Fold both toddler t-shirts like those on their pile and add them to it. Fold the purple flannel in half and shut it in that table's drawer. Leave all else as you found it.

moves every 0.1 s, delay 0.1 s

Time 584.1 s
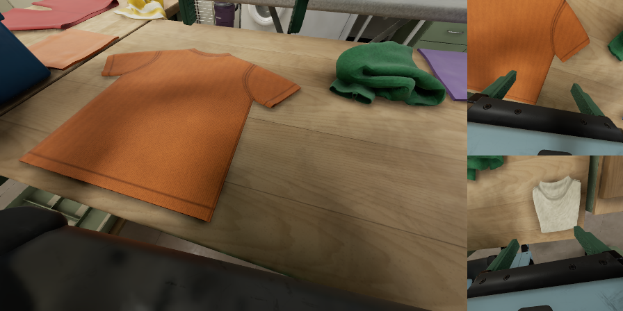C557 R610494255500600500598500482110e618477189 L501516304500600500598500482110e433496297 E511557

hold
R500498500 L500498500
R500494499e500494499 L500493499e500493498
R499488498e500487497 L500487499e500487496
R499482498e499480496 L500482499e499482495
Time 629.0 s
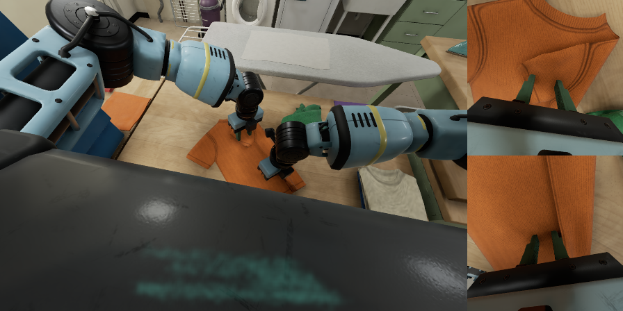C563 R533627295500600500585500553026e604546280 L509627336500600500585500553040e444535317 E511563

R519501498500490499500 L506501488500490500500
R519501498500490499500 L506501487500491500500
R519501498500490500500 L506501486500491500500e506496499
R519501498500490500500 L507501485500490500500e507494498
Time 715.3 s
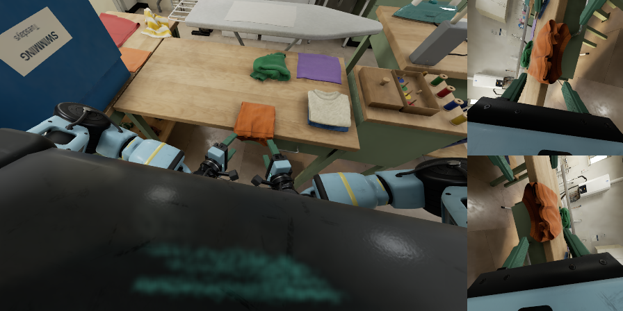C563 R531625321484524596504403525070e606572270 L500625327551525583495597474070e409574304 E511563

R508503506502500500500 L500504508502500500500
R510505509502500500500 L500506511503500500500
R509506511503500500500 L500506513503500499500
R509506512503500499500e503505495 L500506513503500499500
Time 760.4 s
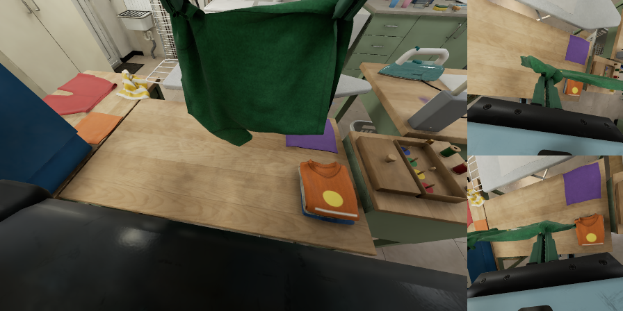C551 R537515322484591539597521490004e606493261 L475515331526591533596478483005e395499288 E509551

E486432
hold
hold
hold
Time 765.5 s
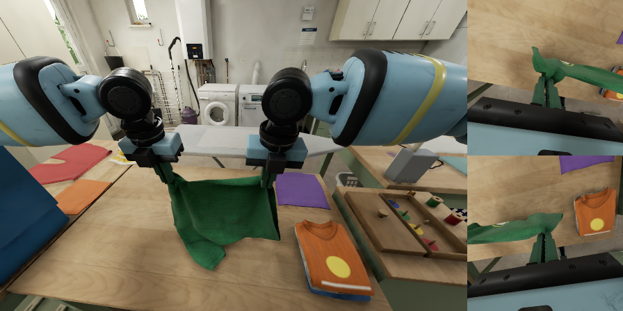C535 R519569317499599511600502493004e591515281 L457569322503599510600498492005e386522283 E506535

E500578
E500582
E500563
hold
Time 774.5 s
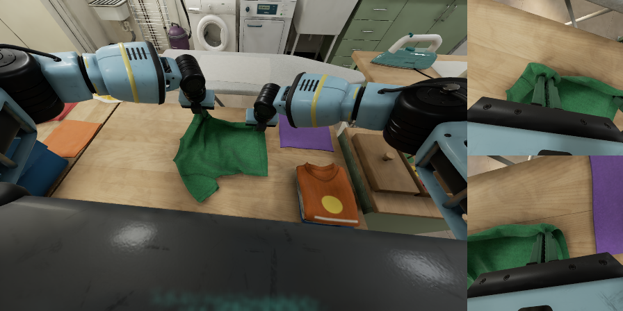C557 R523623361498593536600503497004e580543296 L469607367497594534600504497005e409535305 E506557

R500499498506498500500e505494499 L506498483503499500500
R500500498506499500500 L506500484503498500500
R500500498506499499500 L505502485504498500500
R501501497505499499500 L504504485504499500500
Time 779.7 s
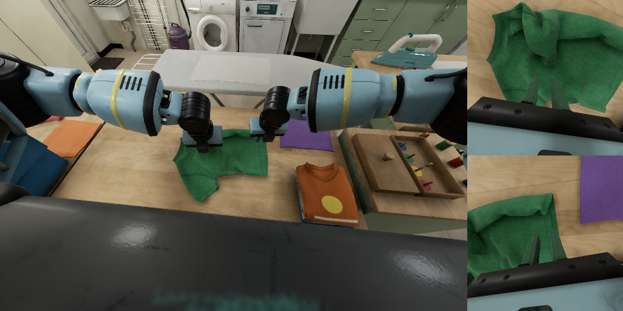C557 R526615341498597525600501504022e589533293 L477614327499599516600500504024e405537304 E506557

R500495497494500500500
R500499499
hold
hold
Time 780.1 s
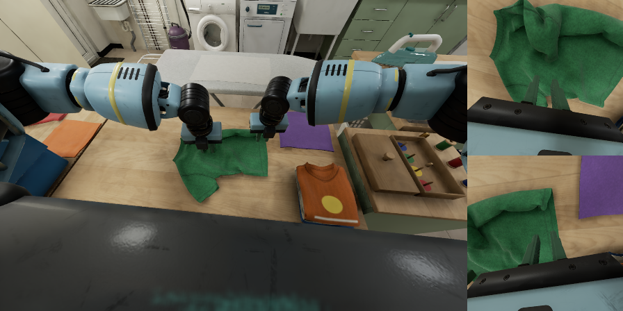C557 R525614340499598517600501504022e588533293 L477612326499599511600500504024e405536303 E506557

B495499500
B484497500
L500499498500500500500 B471495500
B465493500
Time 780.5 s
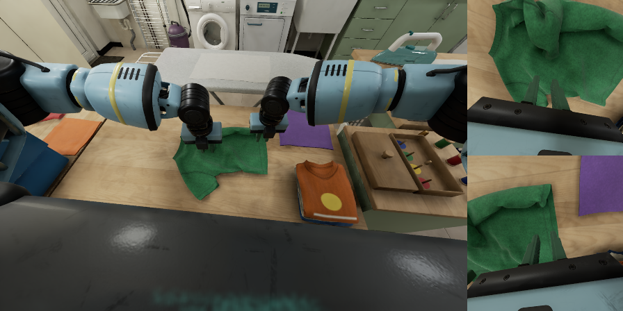C558 R526614340499599517600501504022e588533293 L477612326499599510600500504024e405536304 E506557

B471494500
B486497501
hold
hold
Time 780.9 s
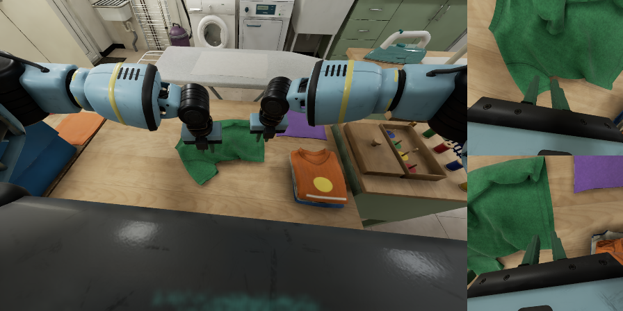C557 R525613341499598518600501504022e588533295 L476612327499599511600500504024e404536305 E506557

hold
hold
hold
hold
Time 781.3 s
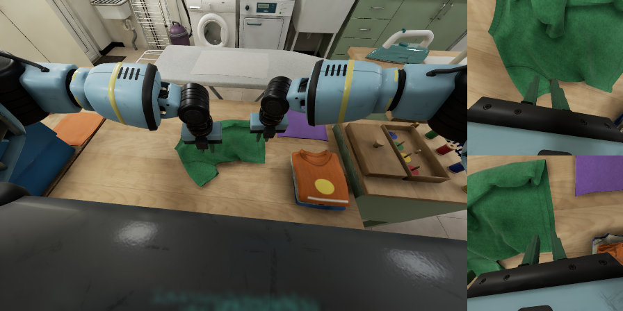C557 R525613340499598518600501504022e588533294 L477612326499599511600500504024e405536304 E506557

hold
R498502493498500500514 L499503490499496500512
R497504485495499500500 L497507479497492499500
R496507481493499499500 L496511473496490499500
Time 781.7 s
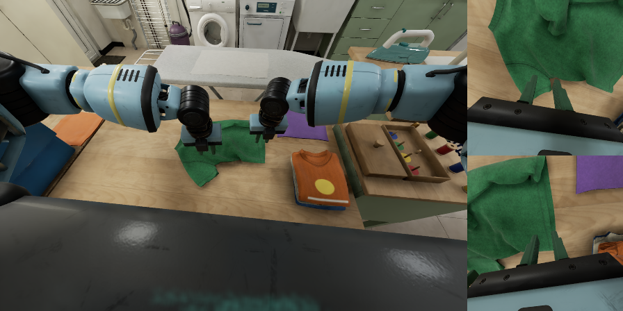C557 R525614338499599515600501504033e588533293 L476613323499600509600500508036e404537303 E506557

R495509480493499499500 L497512472495489499500
R495510480492498499500 L497513474495488499500
R496510482492498499500 L498513477495487499500e496508498
R497511487494499500500 L498512483497489499500e498506499
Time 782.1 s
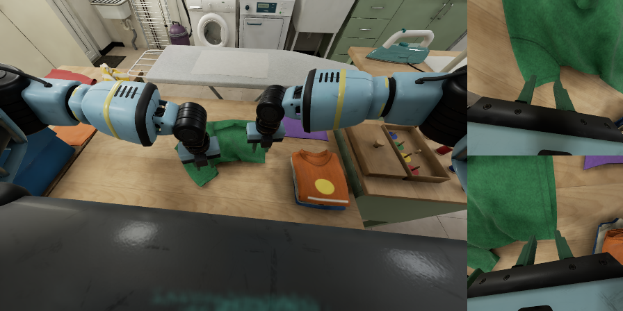C557 R523618330500600504600500507036e587536294 L475618312500600502597500525036e402541302 E506557

R498513491497500500500 L498512489498492500500
R500514493 L498513494499494500500
R500510496e498502500 L499511497500496500500
R500507497 L500507498500497500500
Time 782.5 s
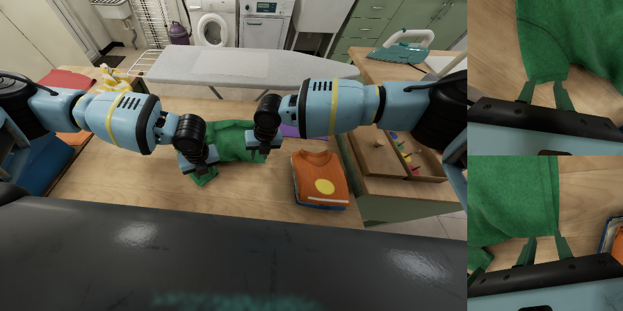C557 R522623326500600500600500507036e586539294 L474623307500600500593500536036e401544302 E506557

L501502499
hold
L500500500
hold
hold
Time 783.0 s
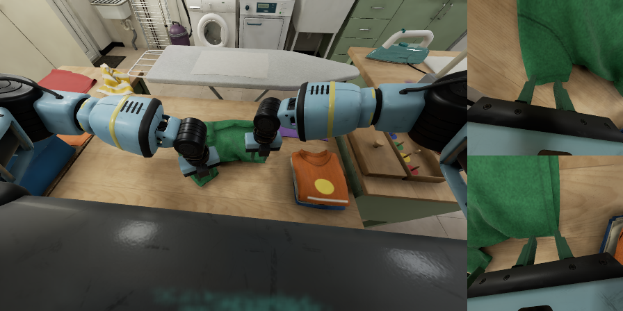C557 R522625325500600500600500507036e586539294 L474625307500600500592500538036e401545302 E506557

R500502501 L500502500
R500504502500501500500 L500503501
R500505502 L500505501
R500506502500501500500 L500506500500499500500
R500507501500502500500 L500507499
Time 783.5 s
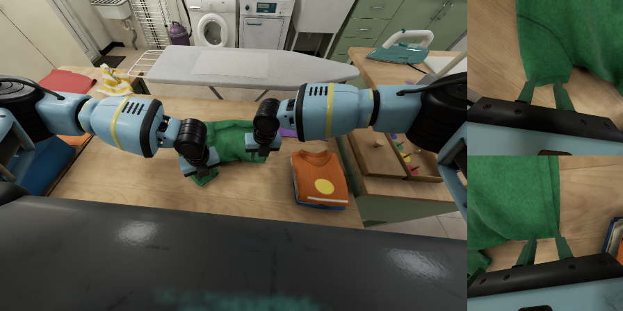C557 R522626326500600500600500506036e586540294 L474626308500600500592500538036e401546302 E506557

R500507501 L500507500500499500500
R499506502500502500500 L500507500500499500500
R499506502 L500507500500499500500
R500506501500501500500 L500506500500499500500
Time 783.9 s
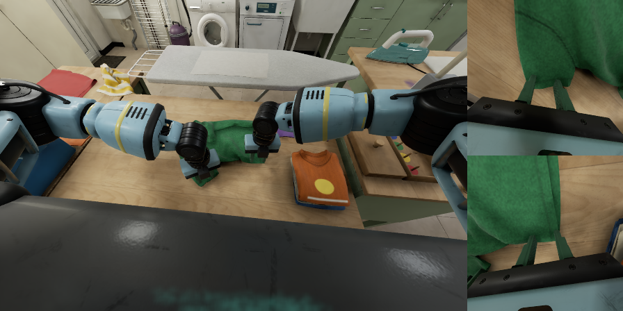C557 R522629327500600500600500503036e585542295 L474629307500600500592500540036e402548302 E506557

R501505501500501500500 L500505500500499500500
L499504500
hold
hold
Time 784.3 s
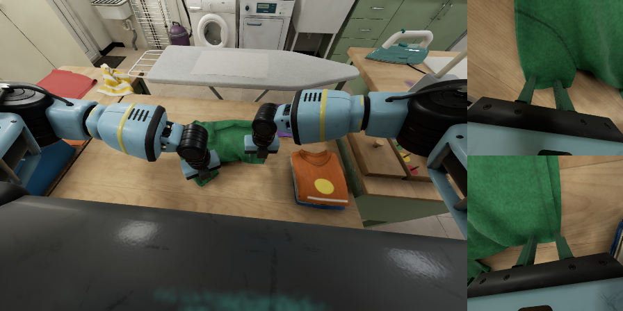C557 R522631327500600500600500502036e584544295 L474631308500600500591500541036e402549302 E506557

R500502500500500500497 L499504500500500500497
hold
R500502500500500500497 L499504500500499500497
hold
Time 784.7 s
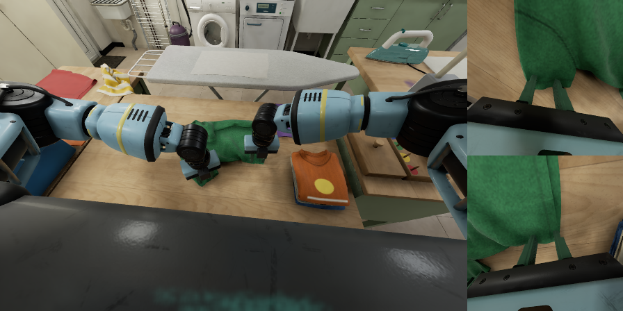C557 R522630327500600500600500502030e584543295 L474631308501600500591499541031e402549302 E506557

R500502500500500500497 L500504500500500500497
hold
R500502500499500500497 L499504500499500500497
hold
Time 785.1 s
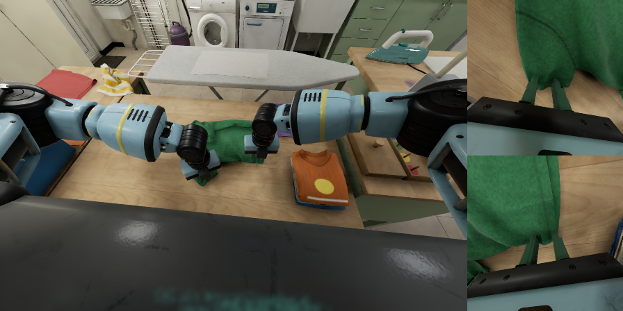C557 R522630327501600500600499502024e584543295 L474631308501600500591499541025e402549302 E506557

R500502500500500500497 L499504500500500500497
hold
R501502500500500500497 L499504500500500500497
hold
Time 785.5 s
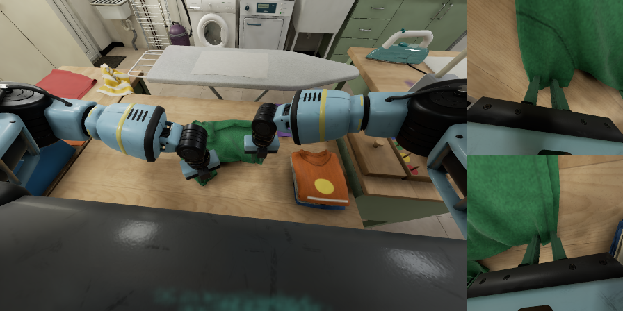C557 R522630327501600500600499502019e584543295 L474631308501600500591499541020e402549302 E506557

R500502500500500500497 L500504500500500501497
hold
R500502500500500500497 L499504500500500500497
L499504500
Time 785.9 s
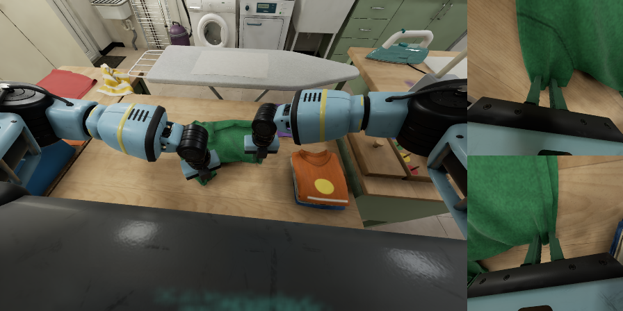C557 R522630327501600500600499502013e584543295 L474631308500600500591500541015e402549302 E506557

R500502500499500500497 L499504500499500500497
hold
R500502500500500500497 L499504500500500500497
hold
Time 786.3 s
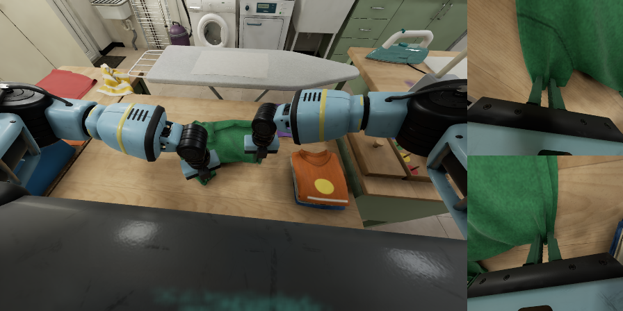C557 R522630327501600500600499502007e584544295 L474631308501600500591499541011e402549302 E506557

R500502500500500500497 L499504500500500500497
hold
L499504500499500501497
hold
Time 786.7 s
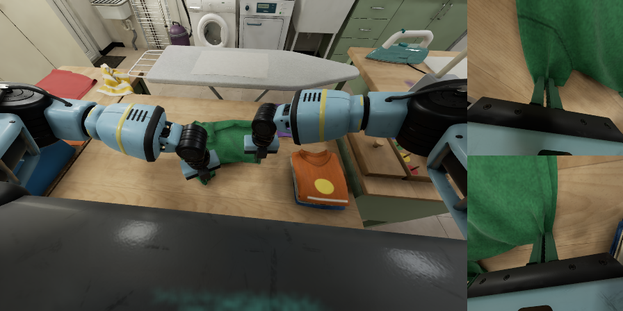C557 R522630327501600500600499502004e584543295 L474631308501600500591499541004e402549302 E506557

hold
R501502500500500500507 L499504500500500500500
hold
R501502500499500500507 L499504500500500500507
hold
R500502500500500500500 L499504500500500500507
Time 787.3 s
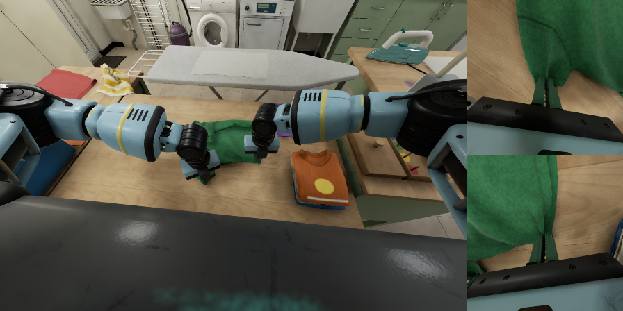C557 R522630327501600500600500502004e584544295 L474631308501600500591499541004e402549302 E506557

hold
hold
R501500500500500500504 L499500499500499501504
R501497499 L499496499
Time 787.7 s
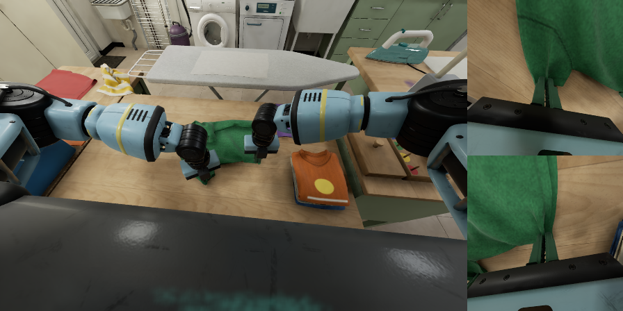C557 R522630327501600500600499502004e584544295 L474630308501600500591499541004e402549302 E506557

R500495497 L500493498500501500500
R500494495 L500490497
R500496491500501500500 L500491494500503500500
R500498487e502494500 L499492492499505500500
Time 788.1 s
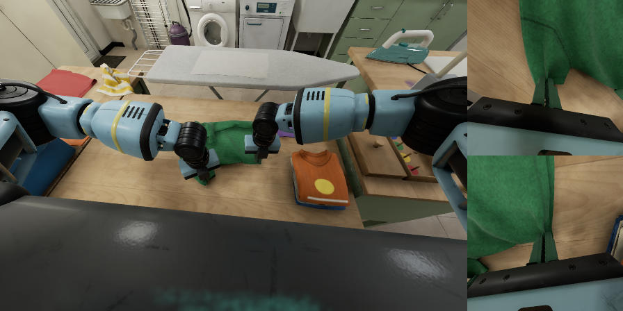C557 R522628325500600500600500502004e585542295 L474627306500600500592499540004e401547302 E506557

R499498482499502500500 L498492488499506500500e497492500
R499497478 L497492485500506500500
R499499475500502500500 L497494483500506500500
R498500474500502500500 L496495483500506500500
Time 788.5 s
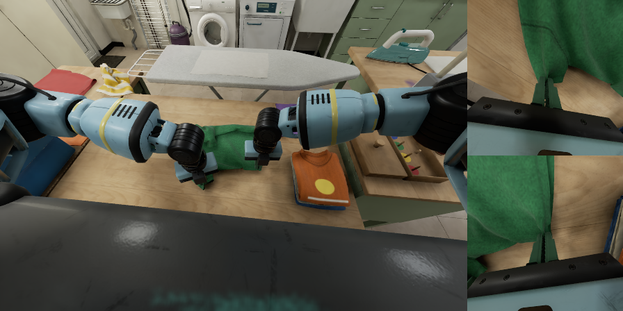C557 R522627317500600500600500499004e587539294 L473623300501600500595499532004e400544301 E506557

R497500477499502500500 L496496483500506500500
R498499479499502500500 L496497484500505500500
R498499479500502500500e502496499 L497497485499505500500
R499499479500502500500e500495500 L497497485499505500500
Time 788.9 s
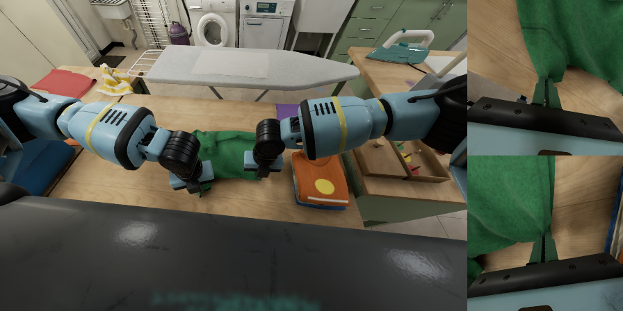C557 R521627307500600500600500496004e589539293 L472622293501600500597499524004e398544300 E506557

R499499479500502500500 L497498484500504500500
R500500478499502500500 L497499484500504500500
R500499479500502500500 L498498485500504500500
R499500479500502500500 L498498485500504501500e502496502
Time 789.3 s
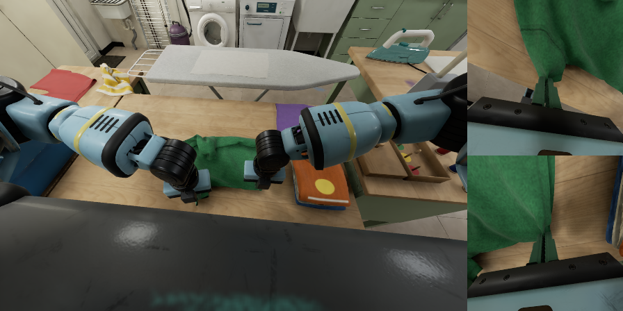C557 R521626297500600500600500493004e590537293 L470620287501600500598499517004e397544300 E506557

R498501480500502500500 L498498485500504501500
R498501483500502500500 L498498487500504500500
R499500486499502500500 L498500490500503500500
R499499490 L498500492499502500500
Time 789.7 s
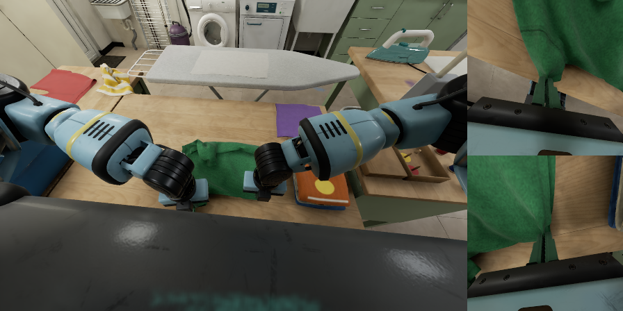C557 R520626290500600500599500490004e590538293 L470620281500600500599500512004e398543300 E506557

R500500494 L499500495499502500500
L500500498500501500500
hold
hold
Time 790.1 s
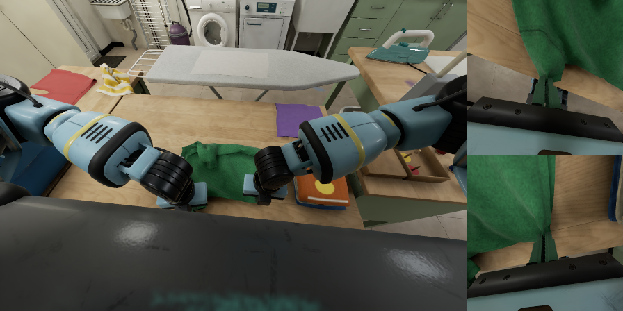C557 R520626287500600499599500489004e590539293 L469620279500600500600500510004e398544300 E506557

hold
R500498501 L501495503500501500500
R501495503498500500500 L501489507499502500500
R501494504497500500500 L501485510498503500500
R501494505497501501500 L501484512498504500500
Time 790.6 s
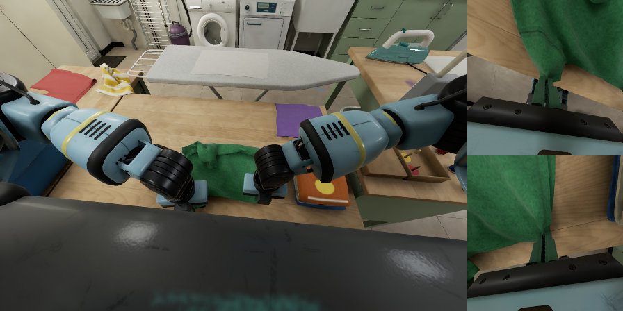C557 R520625288500600498599500489004e590538293 L469617280500600499600500508004e398542300 E506557

R501494505496501501500 L501485513498504500500
R501493506496500501500 L502486514498503500500
R501495506495500500500 L502488514497503500500
R500496506495500500500e499497500 L502489514497503500500
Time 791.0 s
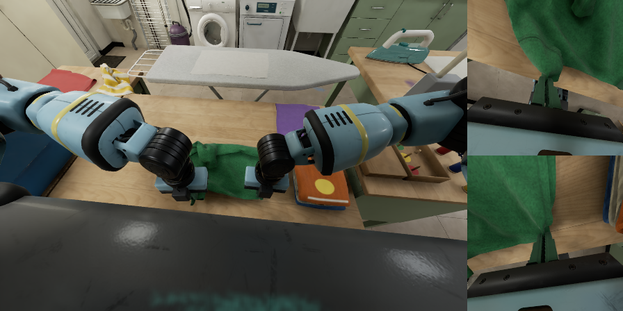C557 R521622290499600493599500489004e592537292 L470611286500600496600500503004e396537299 E506557

R499497506495500501500e499498500 L501490515496503500500
R499496506495500501500 L501491517496503501500
R500498505494500501500 L501494518496504501500
R501498506494500501500 L502495518496504500500
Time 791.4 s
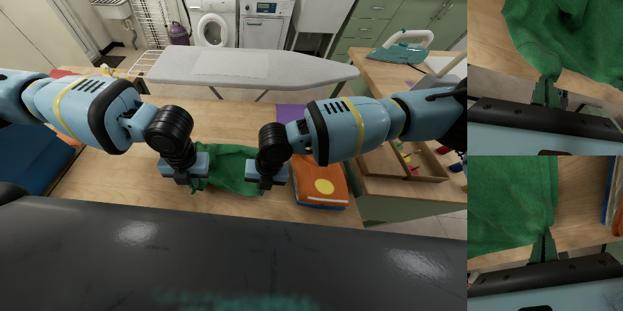C557 R521621293498599485599500489004e592537292 L471607293499600490600501499004e396535299 E506557

R502499507494500500500 L502497518495503500500
R502499508494500500500 L502498517495503500500e506498503
R501499508494500501500 L503499517495503500500
R501499508494500501500 L503499517495503500500
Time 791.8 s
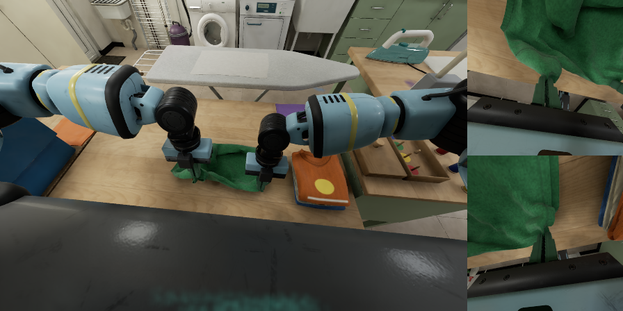C557 R521620296498597476599499489004e592539292 L471605300499599483600500493004e397534300 E506557

R501499508494500501500 L503500517495503500500
R501500507493500501500 L502501517494503500500
R501501507493500501500 L502502517494504500500
R501502507494500501500 L502503517495504500500
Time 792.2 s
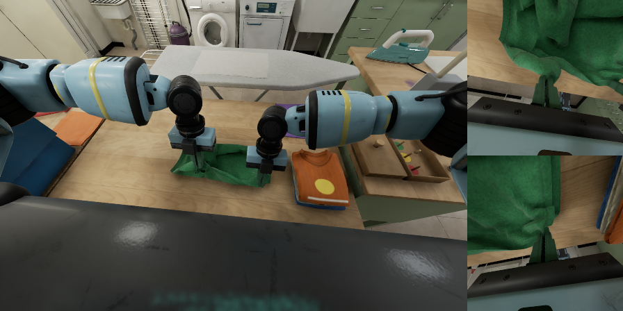C557 R522620299496594466599500489004e592541292 L473605308498597475599499489004e401535302 E506557

R501502507494500501500 L503505516495504499500
R501502507494500500500 L502507515494503499500
R501503507493500500500 L502508514494503500500
R500503507493500501500 L501509514494503500500
